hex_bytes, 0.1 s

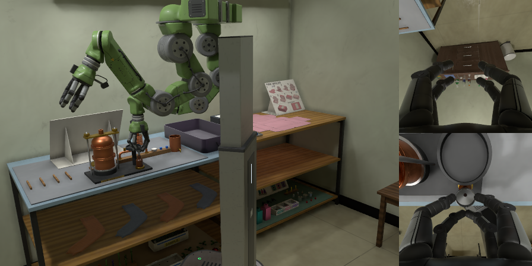R -327 545 1736, -2 100 0, 82 1 58, 32, tips 18 -24 147, 18 24 147, -18 5 146, -18 -6 146. L -469 213 1224, -52 82 -25, 43 0 -90, 45, tips 18 31 146, 18 -31 147, -18 -31 147, -18 31 146. Base. Camera 1454, -1 26 96, 100 4 0

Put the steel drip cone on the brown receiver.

80B7FB806800800800DD5800800800800800800800800800800800800800800800800800800A29800800800800800800800800800800800800800800800
